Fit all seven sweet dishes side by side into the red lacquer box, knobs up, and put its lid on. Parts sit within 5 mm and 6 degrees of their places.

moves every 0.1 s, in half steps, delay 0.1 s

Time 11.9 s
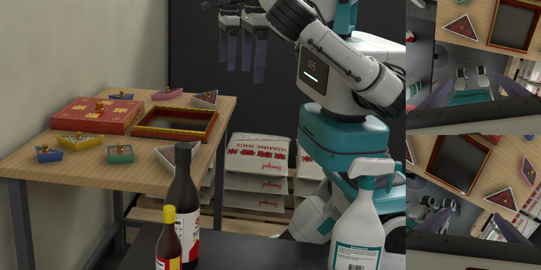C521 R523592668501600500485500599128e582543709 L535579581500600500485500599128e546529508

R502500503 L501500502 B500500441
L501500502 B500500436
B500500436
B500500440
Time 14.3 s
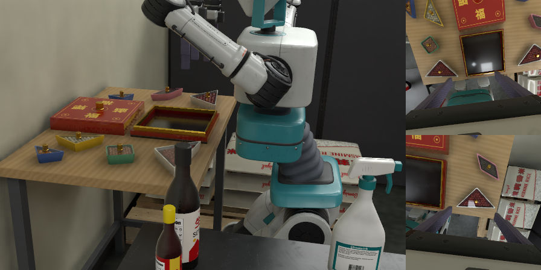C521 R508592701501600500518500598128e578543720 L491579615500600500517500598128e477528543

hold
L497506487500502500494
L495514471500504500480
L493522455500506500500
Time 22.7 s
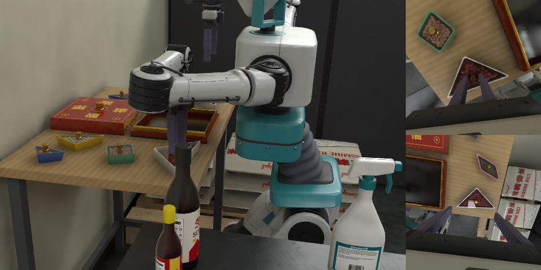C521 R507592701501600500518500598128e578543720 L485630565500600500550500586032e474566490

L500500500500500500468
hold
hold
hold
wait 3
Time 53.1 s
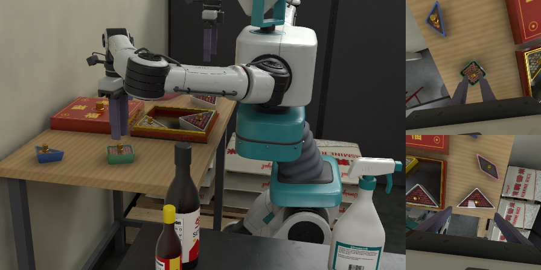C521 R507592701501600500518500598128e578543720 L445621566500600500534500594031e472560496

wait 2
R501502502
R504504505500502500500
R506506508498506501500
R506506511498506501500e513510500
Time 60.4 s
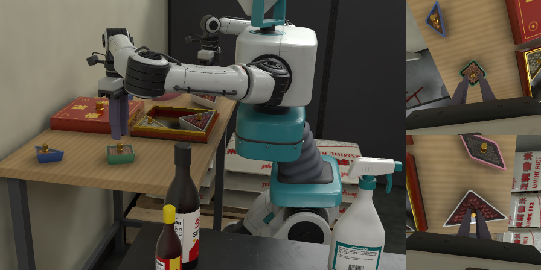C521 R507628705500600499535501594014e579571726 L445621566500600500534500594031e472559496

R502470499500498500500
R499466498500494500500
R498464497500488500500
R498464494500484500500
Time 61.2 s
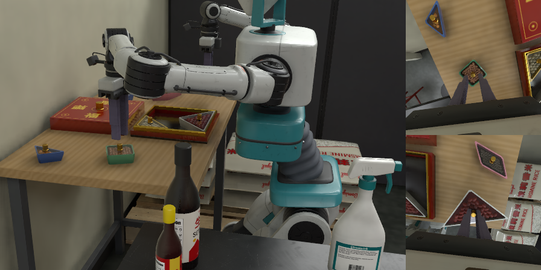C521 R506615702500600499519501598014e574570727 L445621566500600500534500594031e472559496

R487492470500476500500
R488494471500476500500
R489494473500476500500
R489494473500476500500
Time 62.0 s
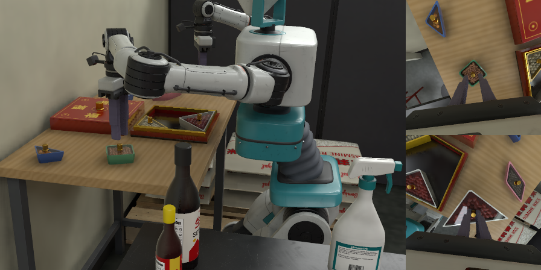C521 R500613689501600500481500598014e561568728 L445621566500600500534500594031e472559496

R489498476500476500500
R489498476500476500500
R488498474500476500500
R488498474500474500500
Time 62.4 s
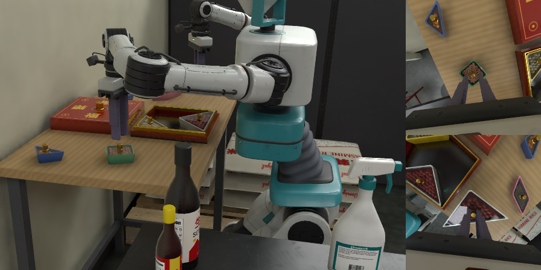C521 R498613683501600500463501593014e555567727 L445621566500600500534500594031e472559496

R489496473500474500500
R489496473500476500500
R489498473500476500500
R488498474500476500500
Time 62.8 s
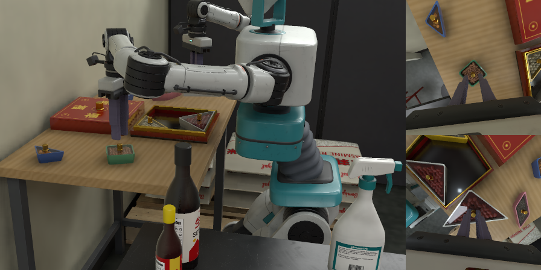C521 R495612678501600500447500585014e548566726 L445621566500600500534500594031e472559496

R488498474498476501500
R489500473498476501500e475488491
R488500471500476500500
R487500470500476500500
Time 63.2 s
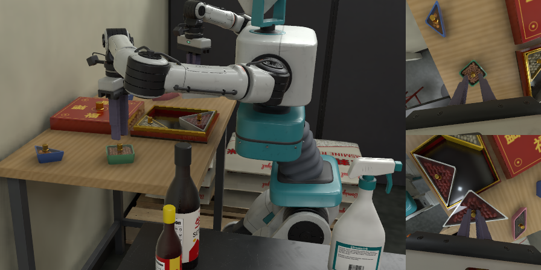C521 R492613671501600500431500572014e542565725 L445621566500600500534500594031e472559496

R487502470500478500500
R485502468500478500500
R486500465500478500500
R487500464498480501500
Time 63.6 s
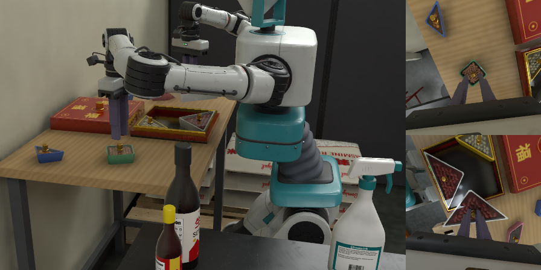C521 R490613665501600501420500560014e534564722 L445621566500600500534500594031e472559496

R486502463498482501500
R485504464500484500500
R487508467
R489514473
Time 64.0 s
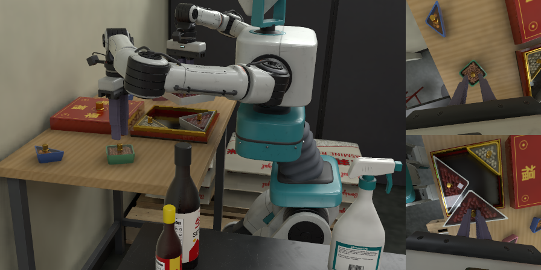C521 R486614656501600500411501546014e525563718 L445621566500600500534500594031e472559496

R495518484
R499520496
R500518500
R500512500
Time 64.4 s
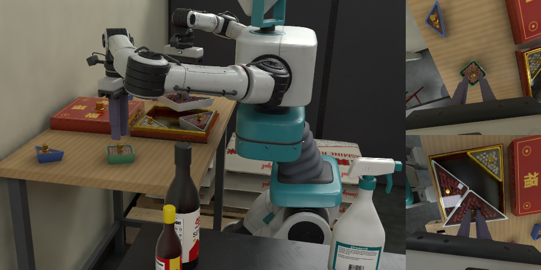C521 R485617652501600500411500545014e522565717 L445621566500600500534500594031e472559496

R499508498
R500506500
hold
hold
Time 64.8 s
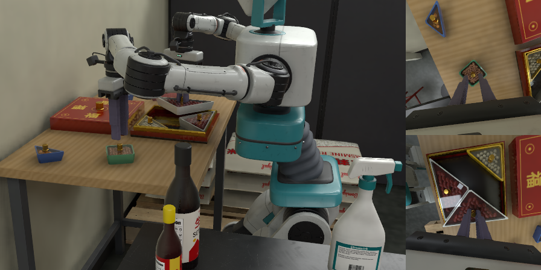C521 R485621652501600500411500545014e522566717 L445621566500600500534500594031e472559496

R500498500
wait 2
R500500500
R499502498
R500504500500498500500
R498508501
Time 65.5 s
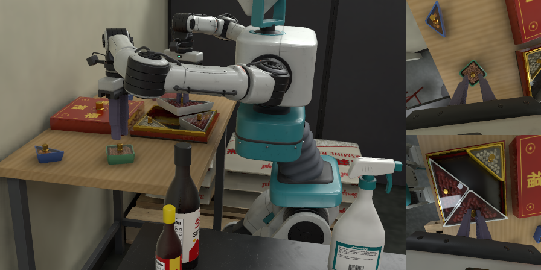C521 R485621652501600500411500545014e522566717 L445621566500600500534500594031e472559496

R500510500
R501508502
R501508502
R500508500
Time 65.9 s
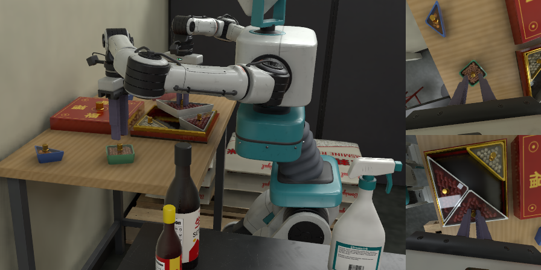C521 R485623653501600500411500545014e522567717 L445621566500600500534500594031e472559496

R499508498
R500508500
R500510500
R500508500
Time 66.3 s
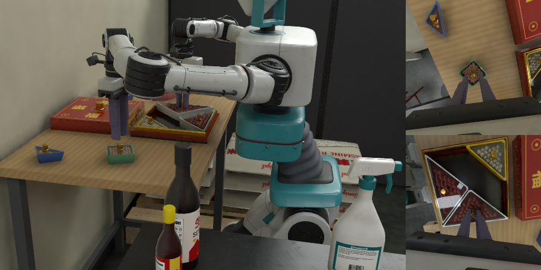C521 R485626653501600500411501545014e522568717 L445621566500600500534500594031e472559496

R500506500
R502506499
R502506499
R500504500
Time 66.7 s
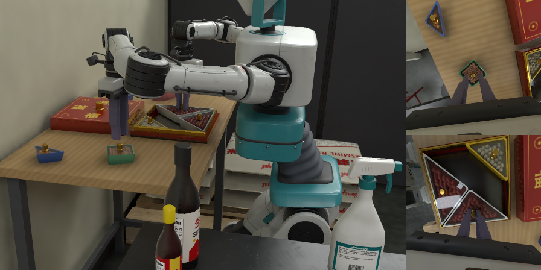C521 R485627652501600500411500545014e522569717 L445621566500600500534500594031e472559496

R501504502
hold
R500500500
hold
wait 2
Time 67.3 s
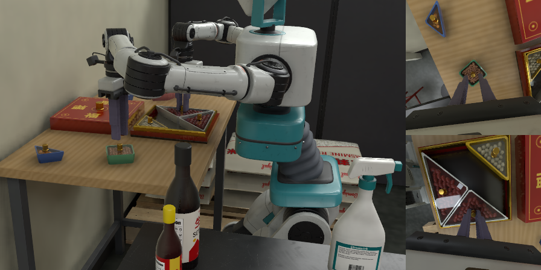C521 R485629652501600500411501545014e522570717 L445621566500600500534500594031e472559496

hold
hold
R500500500
R500502500500500500514
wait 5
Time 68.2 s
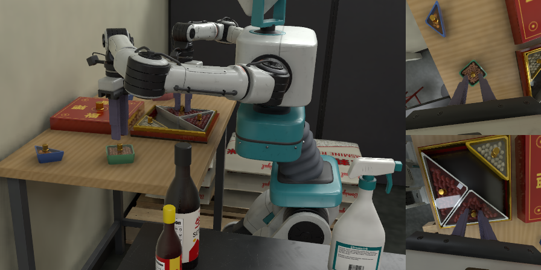C521 R485629652501600500411500545028e522570717 L445621566500600500534500594031e472559496

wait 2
R501492502
R501478502
R500462500e496478495
R498452501e498474497
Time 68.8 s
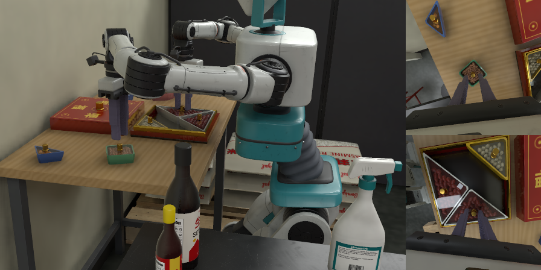C521 R485627653501600500411500545028e522569717 L445621566500600500534500594031e472559496

R494458525500504500500e515482506
R488472553500508500500e534492517
R483484566500510500500
R480492572500512500500
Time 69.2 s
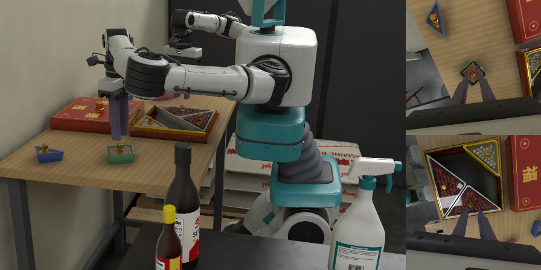C521 R483618658501600500412500547028e526565719 L445621566500600500534500594031e472559496

R479498574500514500500
R478498576501514502500
R479498574503514500500
R479498574503514500503
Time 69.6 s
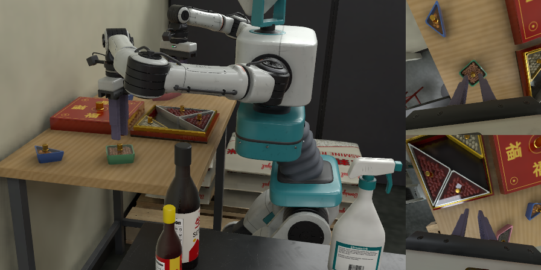C521 R479617675501600500417501556028e535566723 L445621566500600500534500594031e472559496

R479500574501514502500
R481502573501516502500
R481502573500516500500
R478500573500514500500
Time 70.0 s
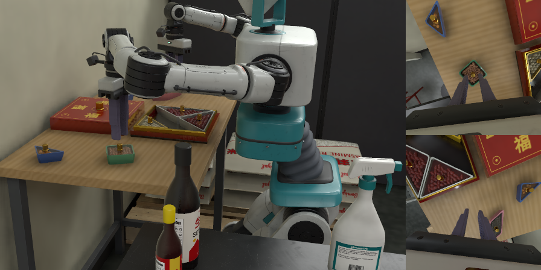C521 R474617691500600500424500565032e540568725 L445621566500600500534500594031e472559496

R479502574503514500500
R481506573503514500500e506496501
R481510573501512502500
R482512568501510502500
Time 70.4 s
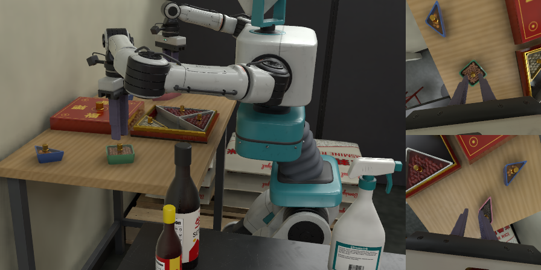C521 R470617708501600500432501573031e541568725 L445621566500600500534500594031e472559496

R486524551
R491534535503504500500
R495538516
R498534504
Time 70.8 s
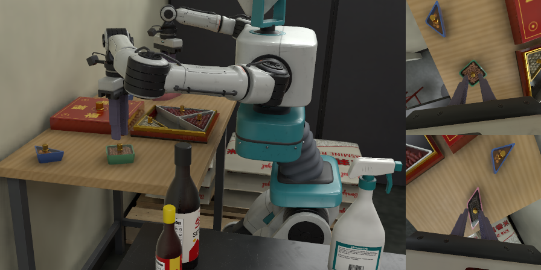C521 R467622720501600500436500577031e540569725 L445621566500600500534500594031e472560496

R500526500
R500516500
R499508498
hold
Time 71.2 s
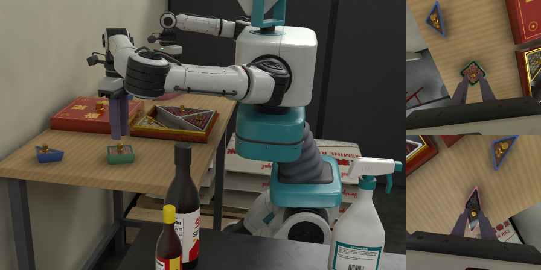C521 R467628720501600501436500577031e541571725 L445621566500600500534500594031e472560496

hold
hold
R500502500
R498504501
R498506501
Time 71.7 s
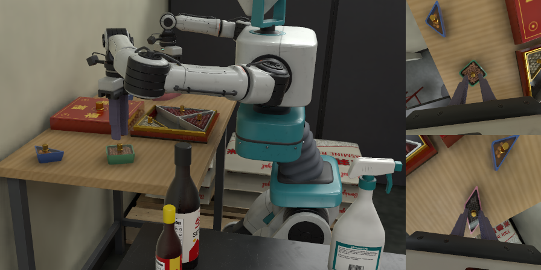C521 R466629720500600501436500577031e541571725 L445621566500600500534500594031e472560496

R498506501
R498506501
R498506501498502501500
hold
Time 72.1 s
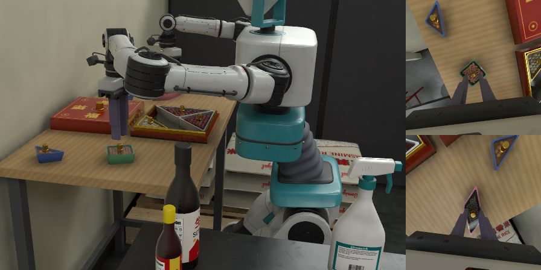C521 R466630720500600501436500577031e541571725 L445621566500600500534500594031e472560496

R500502500500500500500
hold
hold
hold
R500500500500500500469
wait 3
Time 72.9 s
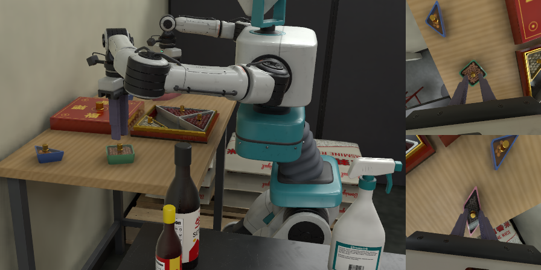C521 R466631720500600500436500577031e541571725 L445621566500600500534500594031e472560496

hold
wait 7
R500498500
R501496502
R500492500
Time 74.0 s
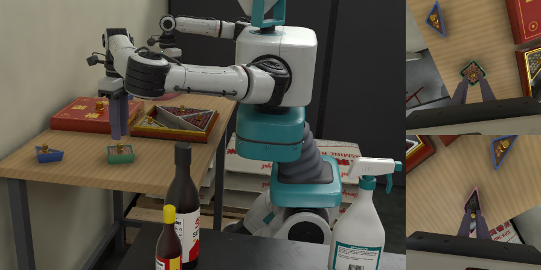C521 R466631720500600500437500577014e541571725 L445621566500600500534500594031e472560496

R500488500
R500484500
R500480500
R499474498
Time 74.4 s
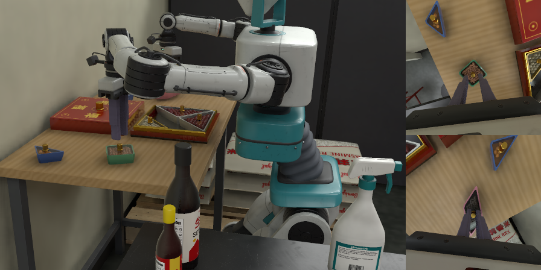C521 R466629721500600500437500577014e541571725 L445621566500600500534500594031e472560496

R499470498
R502464499
R503458498
R505458484500504500500
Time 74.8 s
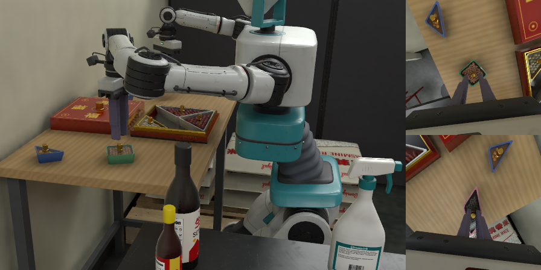C521 R466622720500600500436500577014e540569725 L445621566500600500534500594031e472560496

R507466467500508500500e499482498
R506474455500510500500
R506482449499512498500
R509488447499514498500
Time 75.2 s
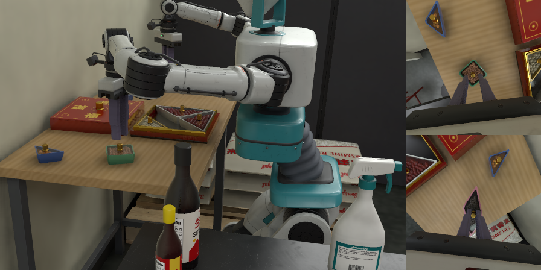C521 R467614714500600501441499580014e540566724 L445621566500600500534500594031e472560496

R510492444500516500500
R509492447500516500500
R508492448499516498500
R508494448497518500500
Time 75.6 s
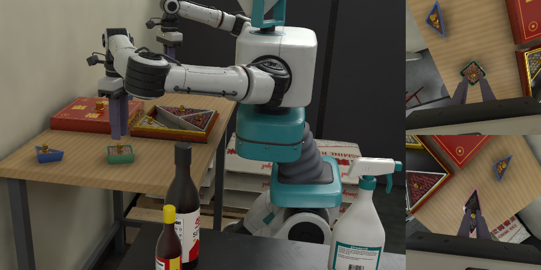C521 R469612703500600501449499586014e538566724 L445621566500600500534500594031e472560496

R508496451498520501500
R509496450500520500500
R508496448499520498500
R508496448499520498500
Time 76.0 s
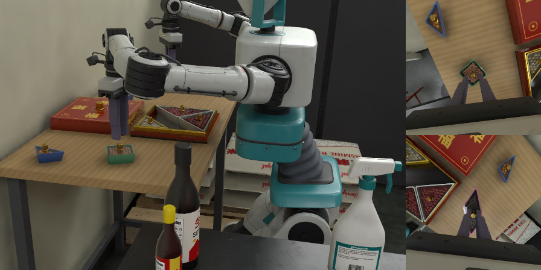C521 R471611691500600501464499593014e536565723 L445621566500600500534500594031e472560496

R506498449500520500500
R509500450500520500500
R511500449498520501500
R511498449498522501500e483486491
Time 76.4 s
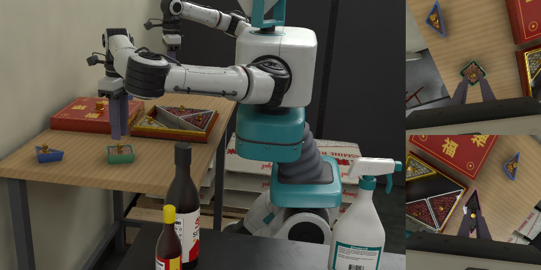C521 R473611679500600501479499598014e532564721 L445621566500600500534500594031e472560496

R511498449499522498500
R509498450499520498500
R509500453500520500500
R509498453500522500500
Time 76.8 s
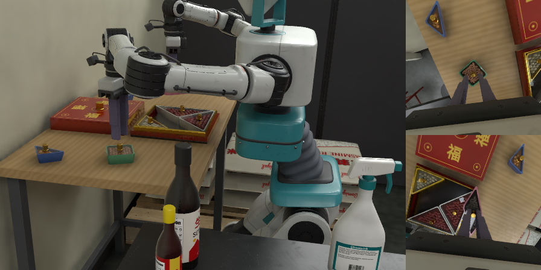C521 R475611668500600500496500600014e527562719 L445621566500600500534500594031e472559496

R509498450497522500500
R508500448497520500500
R506500449500520500500
R508500448500520500500
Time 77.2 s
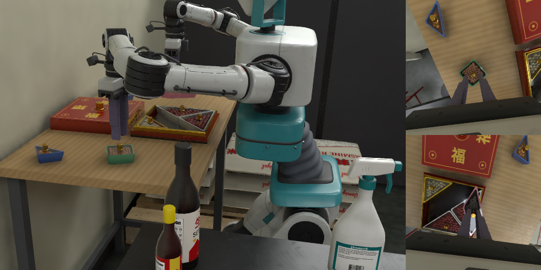C521 R477611657500600500513500599014e521561716 L445621566500600500534500594031e472559496

R508500448500520500500
R508500448500520500500
R508500445498518501500
R509500447498518501500
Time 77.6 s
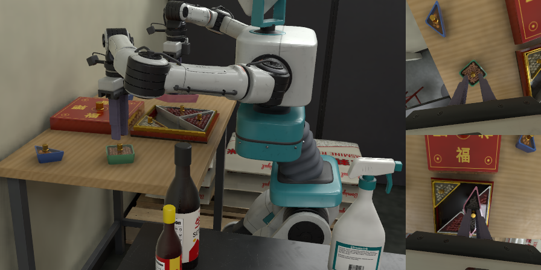C521 R478611645500600501528499596014e514559710 L445621566500600500534500594031e472559496

R509500447499518498500e471482469
R509500447499516498500
R508500445500514500500
R508502445498514501500
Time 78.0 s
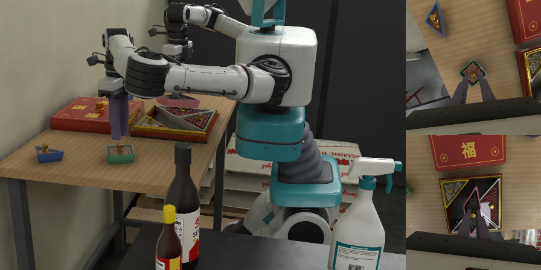C521 R481611633501600500541500591014e507555703 L445621566500600500534500594031e472559496

R508504445498514501500
R508506445500510500500
R508506445500506500500
R508508451
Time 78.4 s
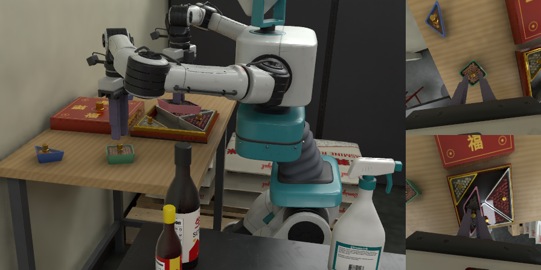C521 R482612623500600500549500587014e500553694 L445621566500600500534500594031e472559496

R506512459
R506520475
R503526490
R502524499
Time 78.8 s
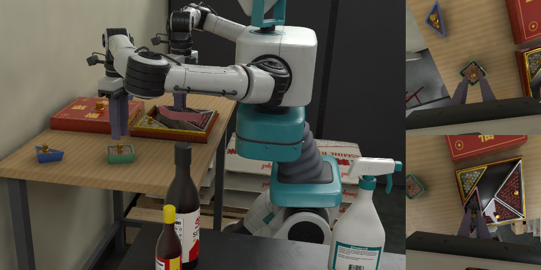C521 R484615613500600500551500586014e495553686 L445621566500600500534500594031e472559496

R501518502
R503512500
R500508500500502500500
hold
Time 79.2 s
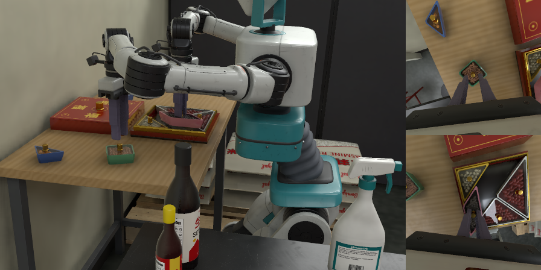C521 R484620612500600500551500586014e494556687 L445621566500600500534500594031e472559496

R500500500
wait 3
R500500500
R498502501
R498506501
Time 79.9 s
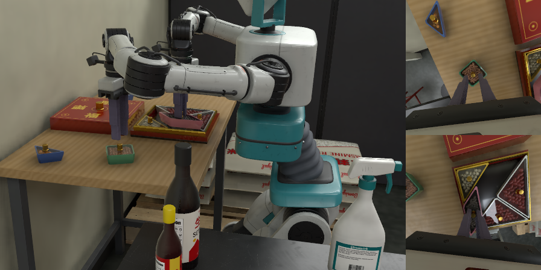C521 R484621612500600500551500586014e494556686 L445621566500600500534500594031e472559496

R500508503
R500510503500498500500
R500510500
R500510500
